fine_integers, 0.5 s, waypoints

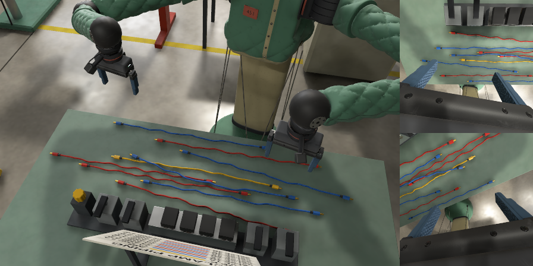R 719 -309 1221, 0 0 -100, 0 -100 0, 110. L 782 281 1236, 0 0 -100, 0 -100 0, 110. Base. Camera 1328 259 1991, -55 -25 -79, -41 91 0
71902,-30931,122095,-31414,0,48,11000,78245,28128,123553,-31398,3,45,11000,0,0,0

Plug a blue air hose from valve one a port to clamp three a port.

71840,-30991,122111,-31422,-1,15,11000,78186,28086,123601,-31412,-1,13,11000,4066,-3187,10
